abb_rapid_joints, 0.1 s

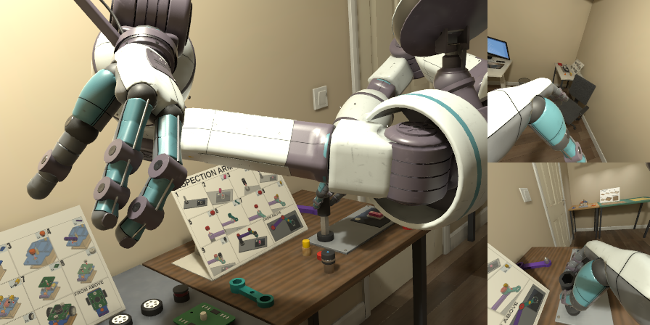R joints 134 24 -129 126 -123 100 25, 653 -121 134, 63 4 -78, 7 -100 0, 32, tips 22 31 153, 33 83 154, 9 84 154. L joints 126 34 51 119 -97 -62 40, -49 818 583, -8 71 -70, 99 10 0, 119, tips 21 14 152, 30 -130 154, 6 -130 154. Torso joints 437. Base. Camera -489 947 720, 79 -55 -27, -59 -80 -10
T_ROB_R: MoveAbsJ [134.1,23.7,-128.7,125.8,-122.9,100.3,24.5], vmax, fine, tool0;
T_ROB_R: g_MoveTo 31.8;
T_ROB_R: Set_thumb [21.8,31.0,152.9];
T_ROB_R: Set_index [33.4,82.6,154.1];
T_ROB_R: Set_middle [9.4,83.8,153.8];
T_ROB_L: MoveAbsJ [125.8,33.9,50.5,119.2,-97.2,-62.0,40.2], vmax, fine, tool0;
T_ROB_L: g_MoveTo 119.0;
T_ROB_L: Set_thumb [21.4,13.5,151.9];
T_ROB_L: Set_index [29.9,-129.6,153.6];
T_ROB_L: Set_middle [5.7,-130.1,154.5];
Set_torso [437.2];
Set_base [0.0,0.0,0.0];

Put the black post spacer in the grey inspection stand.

T_ROB_R: MoveAbsJ [132.2,23.2,-129.6,124.9,-124.6,100.0,25.5], vmax, fine, tool0;
T_ROB_R: g_MoveTo 17.2;
T_ROB_R: Set_thumb [23.9,58.0,144.9];
T_ROB_R: Set_index [31.7,70.7,150.9];
T_ROB_R: Set_middle [8.7,71.6,149.6];
T_ROB_L: Set_thumb [21.3,13.5,151.9];
T_ROB_L: Set_index [29.9,-129.5,153.6];
Set_base [0.0,-0.1,0.0];
